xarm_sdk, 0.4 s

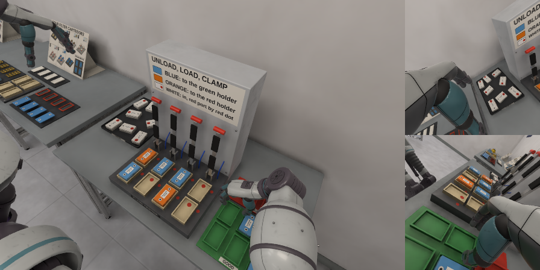R 627 -495 53, 0 -1 -100, 2 100 -1, 62, tips 21 17 153, 30 99 155, 6 100 154. L 556 271 441, 0 0 -100, -100 0 0, 119, tips 21 14 152, 30 -130 154, 6 -130 154. Base. Camera 224 -557 795, 62 35 -70, 54 -84 6
right.set_servo_cartesian([627.2, -495.0, 52.5, -179.5, -0.2, 178.7])
right.set_gripper_position(445)
right.move_thumb(21.4, 16.8, 153.0)
right.move_index(30.1, 99.2, 155.0)
right.move_middle(5.9, 99.6, 154.5)
left.set_servo_cartesian([555.7, 270.5, 441.4, 180.0, 0.0, -90.0])
left.set_gripper_position(850)
left.move_thumb(21.4, 13.5, 151.9)
left.move_index(29.9, -129.6, 153.6)
left.move_middle(5.8, -130.1, 154.5)
base.move(0.0, 0.0, 0.0)

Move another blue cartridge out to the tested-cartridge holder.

right.set_servo_cartesian([627.2, -380.8, 70.1, -179.8, 0.0, 178.2])
right.set_gripper_position(446)
right.move_thumb(21.3, 17.0, 153.0)
right.move_index(30.1, 99.4, 155.0)
right.move_middle(5.9, 100.2, 154.5)
left.set_servo_cartesian([555.9, 270.8, 441.2, 180.0, 0.0, -90.0])
base.move(0.0, -0.1, 0.0)
